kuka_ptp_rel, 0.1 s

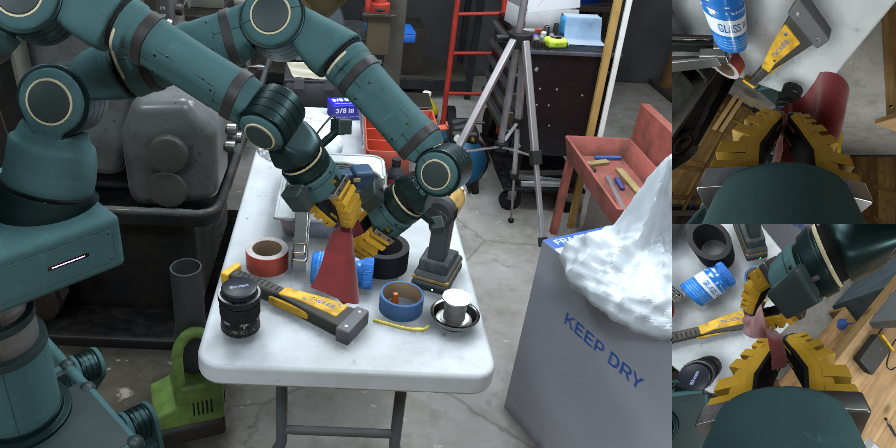R joints -72 74 -41 71 -121 -38 92, 491 389 276, 23 49 -84, 93 13 33, 0. L joints 42 50 19 71 -26 94 -144, 470 446 197, -55 -32 -77, 70 -69 -21, 0. Torso joints 105. Camera 1095 -239 772, -60 62 -51, 70 72 4

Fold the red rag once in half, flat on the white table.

R: PTP_REL {A1 0.24, A2 0.22, A3 -0.27, A4 -0.20, A5 0.98, A6 0.48, A7 1.84}
R: GRIP(0.3)
L: PTP_REL {A1 -0.60, A2 -0.50, A3 0.08, A4 -0.33, A5 -1.07, A6 -2.09, A7 0.12}
